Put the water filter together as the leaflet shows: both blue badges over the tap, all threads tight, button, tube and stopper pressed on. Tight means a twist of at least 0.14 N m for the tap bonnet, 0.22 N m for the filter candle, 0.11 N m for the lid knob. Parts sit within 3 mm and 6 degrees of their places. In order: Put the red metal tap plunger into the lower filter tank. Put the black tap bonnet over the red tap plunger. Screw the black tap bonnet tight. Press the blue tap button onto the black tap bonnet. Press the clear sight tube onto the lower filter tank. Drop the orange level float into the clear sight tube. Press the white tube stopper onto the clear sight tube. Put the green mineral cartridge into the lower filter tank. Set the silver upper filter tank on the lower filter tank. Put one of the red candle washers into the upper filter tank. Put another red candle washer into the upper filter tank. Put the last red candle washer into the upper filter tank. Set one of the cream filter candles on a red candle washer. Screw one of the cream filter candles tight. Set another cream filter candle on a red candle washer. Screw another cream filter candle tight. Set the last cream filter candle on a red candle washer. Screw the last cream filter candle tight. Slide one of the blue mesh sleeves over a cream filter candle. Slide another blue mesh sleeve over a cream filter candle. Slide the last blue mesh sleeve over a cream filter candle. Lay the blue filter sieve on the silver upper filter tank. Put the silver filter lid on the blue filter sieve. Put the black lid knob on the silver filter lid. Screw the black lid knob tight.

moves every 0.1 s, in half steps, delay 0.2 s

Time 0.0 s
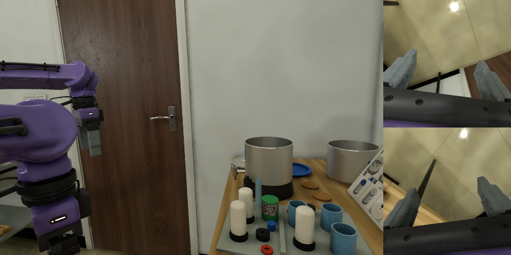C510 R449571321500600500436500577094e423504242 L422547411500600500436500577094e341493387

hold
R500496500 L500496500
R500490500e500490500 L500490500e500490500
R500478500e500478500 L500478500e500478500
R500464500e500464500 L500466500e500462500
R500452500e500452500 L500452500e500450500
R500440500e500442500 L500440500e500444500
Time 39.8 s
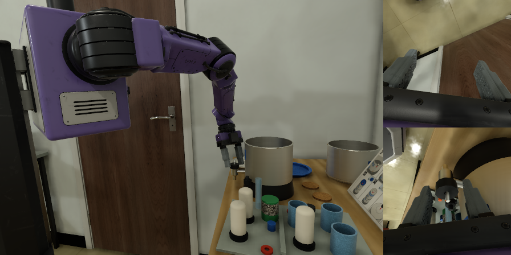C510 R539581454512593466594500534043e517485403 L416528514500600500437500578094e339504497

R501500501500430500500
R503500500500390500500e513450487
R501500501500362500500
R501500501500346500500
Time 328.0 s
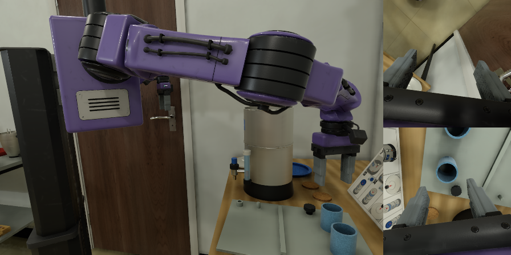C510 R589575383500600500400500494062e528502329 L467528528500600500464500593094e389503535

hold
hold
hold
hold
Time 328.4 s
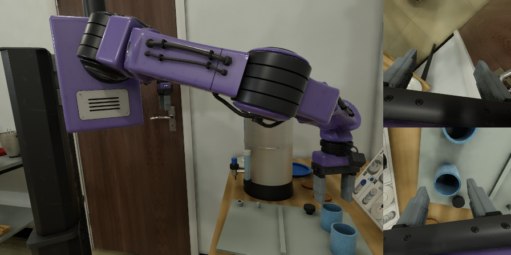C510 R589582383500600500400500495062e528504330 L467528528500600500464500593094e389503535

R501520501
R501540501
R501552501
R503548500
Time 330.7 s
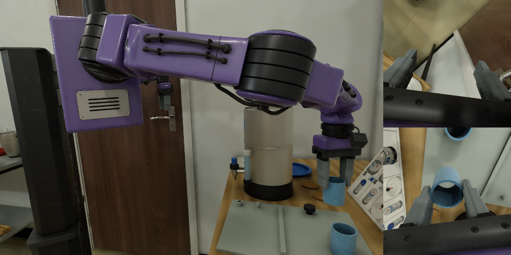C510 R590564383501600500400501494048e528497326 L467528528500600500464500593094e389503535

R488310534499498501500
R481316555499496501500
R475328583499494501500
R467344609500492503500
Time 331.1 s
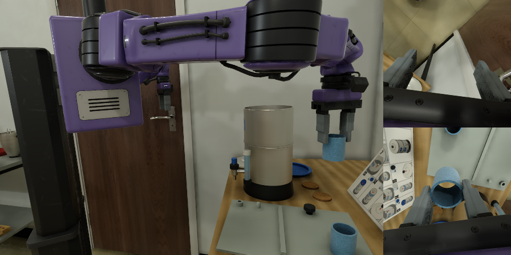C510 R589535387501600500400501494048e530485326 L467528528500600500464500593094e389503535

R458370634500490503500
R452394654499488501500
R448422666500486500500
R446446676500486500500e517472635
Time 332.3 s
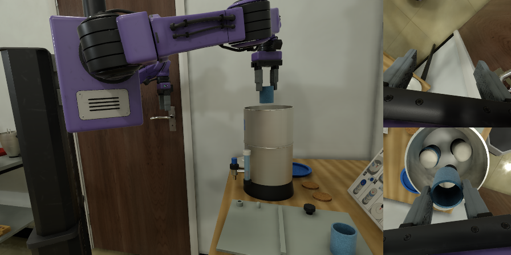C510 R567511454500600499403500475048e532471380 L467528528500600500464500593094e389503535

hold
hold
hold
hold
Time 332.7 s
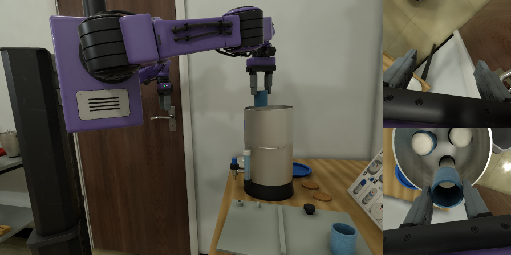C510 R566513458500600500403500474048e531473383 L467528528500600500464500593094e389503535

R501514501
R501526501
R500536500
R500534500
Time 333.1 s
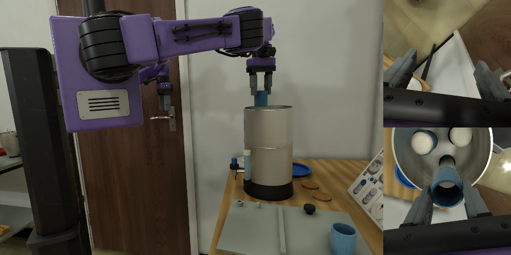C510 R566514458500600500403500474048e532474383 L467528528500600500464500593094e389503535

R500530500
R500526500
R500524500
R500526500
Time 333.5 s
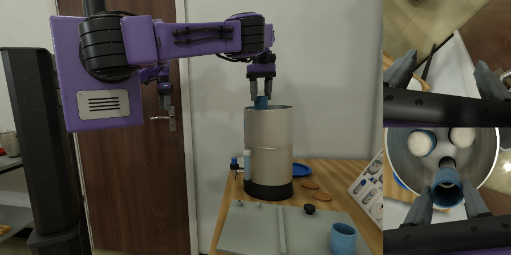C510 R566519458500600500403500474048e532477382 L467528528500600500464500593094e389503535

R500538500
R500552500
R500564500
R500570500
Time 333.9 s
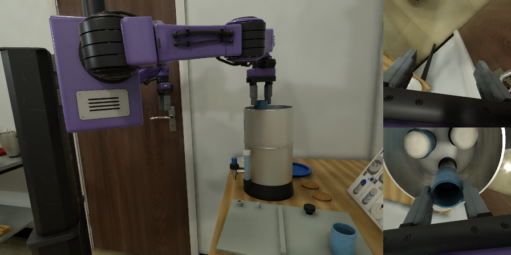C510 R566524458500600500403500474048e532479382 L467528528500600500464500593094e389503535

R500572500
R499570499
R499558499
R500544500
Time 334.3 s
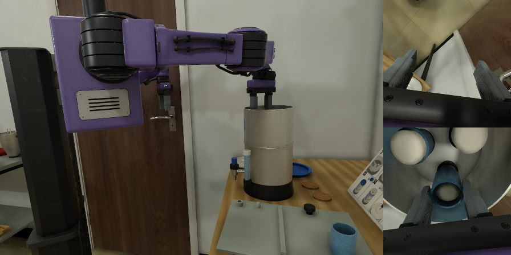C510 R566535458500600500403500474048e533485382 L467528528500600500464500593094e389503535

R500526500
hold
hold
hold
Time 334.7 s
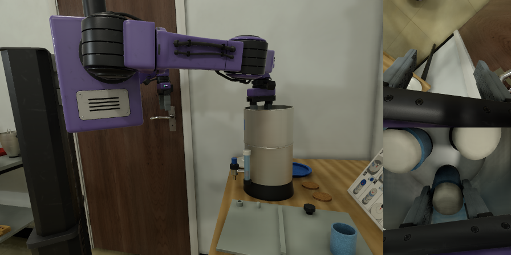C510 R566541458500600500403500474048e533488381 L467528528500600500464500593094e389503535

hold
R499500499500500500509
hold
hold
hold
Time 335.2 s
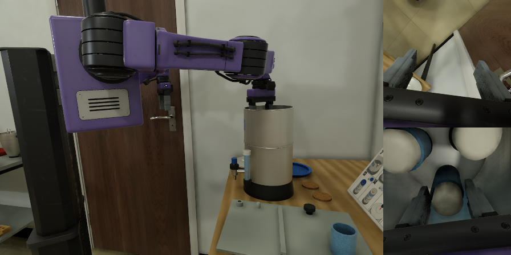C510 R566541458500600500403500474057e533488381 L467528528500600500464500593094e389503535

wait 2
R501468499
R503434494
R504392473
R509372444
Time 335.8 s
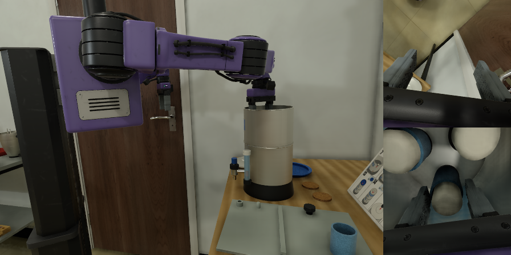C510 R566538458500600500403500474057e533487381 L467528528500600500464500593094e389503535

R515384398
R522416357
R528462326
R530502311499500501505e504514330
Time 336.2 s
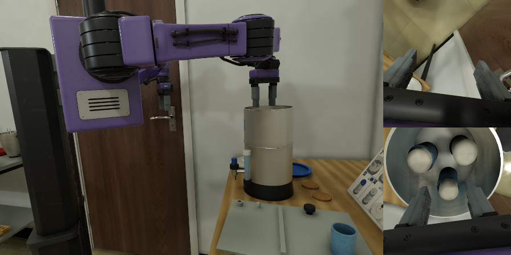C510 R568520447500600500403501474057e536478370 L467528528500600500464500593094e389503535

R529536309
R526558312
R526574318
R524588322
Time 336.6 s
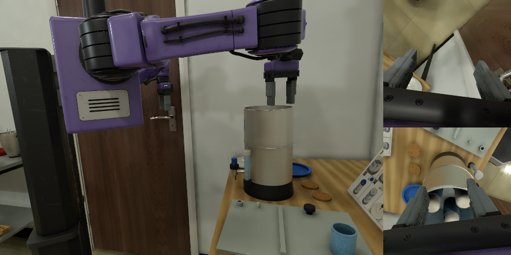C510 R573522419500600501403501474062e536481344 L467528528500600500464500593094e389503535

R526600326
R526608332
R524618339
R523626349
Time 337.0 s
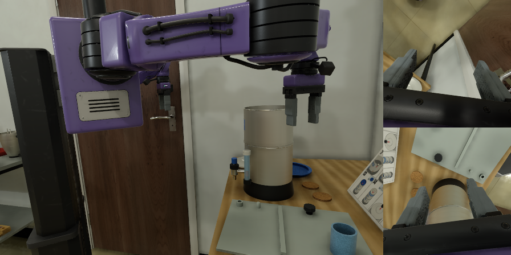C510 R577536393500600500403500474062e529486324 L467528528500600500464500593094e389503535

R520636360
R518646373
R514654397
R512656424
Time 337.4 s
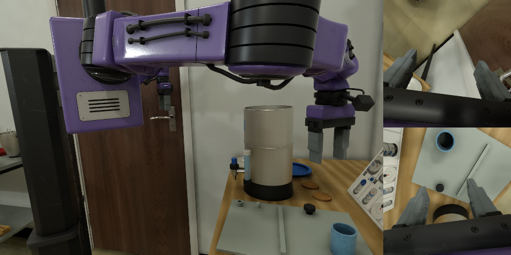C510 R581556371500600500403500474062e521492313 L467528528500600500464500593094e389503535

R506636455
R503606477
R501566493
hold
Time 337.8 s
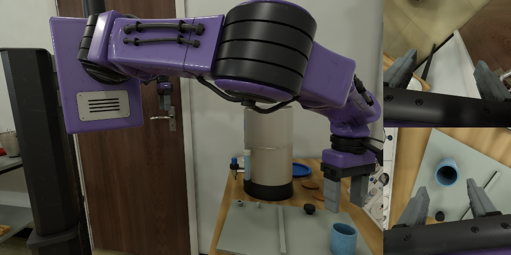C510 R582578361499600500403499474062e519497312 L467528528500600500464500593094e389503535

hold
hold
hold
R500520500e496514504
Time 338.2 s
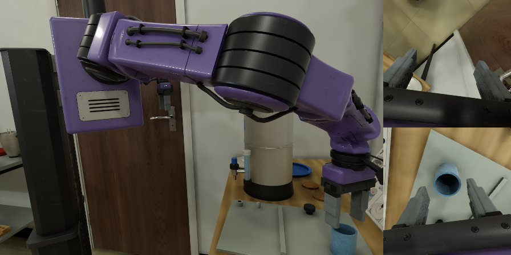C510 R582582361500600500403500474062e520499313 L467528528500600500464500593094e389503535

R500540500
R499552501
R499548501
R500532500
hold
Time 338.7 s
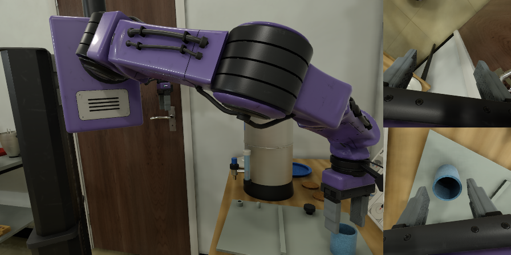C510 R582587361500600500403500474062e520502314 L467528528500600500464500593094e389503535

hold
hold
hold
R500500500500500500484
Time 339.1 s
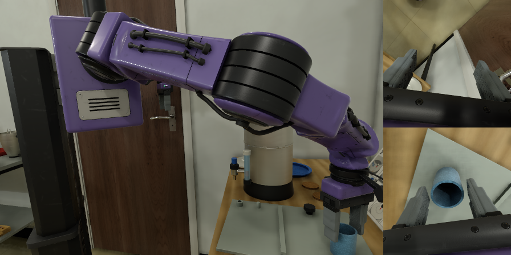C510 R582590361500600500403500474062e520503315 L467528528500600500464500593094e389503535

hold
hold
hold
hold
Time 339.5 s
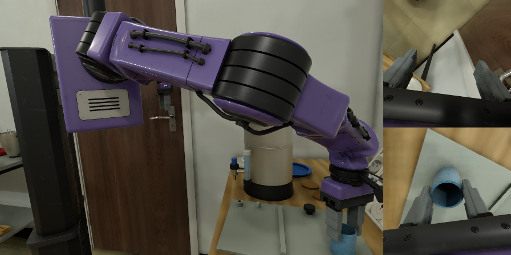C510 R582590361500600500403500474048e520503315 L467528528500600500464500593094e389503535

hold
R499470501
R500438503
R498392510501494499500
R496360518500486500500
R490338532500474500500
R487330547500464500500
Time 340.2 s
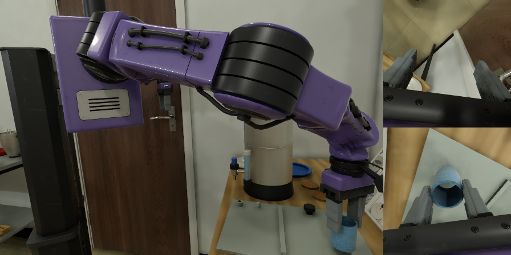C510 R582581362500600500404500473048e519498312 L467528528500600500464500593094e389503535

R482330562500452500500
R480336576499442501500e520456517
R475342589499432501500
R472350603499422501500
